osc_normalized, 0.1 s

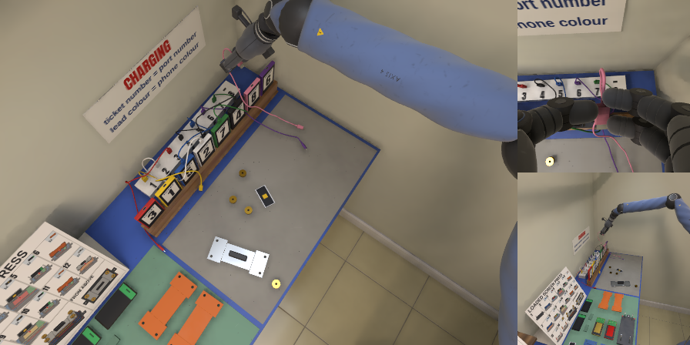R 363 -1230 1126, 35 -37 -86, -78 -62 -6, 6, tips 0 -17 159, 15 8 161, -15 14 160. Base. Camera 427 -610 1880, -8 -35 -94, -98 19 1

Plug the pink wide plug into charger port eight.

[0.001, -0.018, -0.020, 0.000, -0.006, -0.007, 1.00, 0.000, 0.000, 0.000, 0.000, 0.000, 0.000, 0.000, 0.000, 0.000, 0.000, 0.000, 0.000]
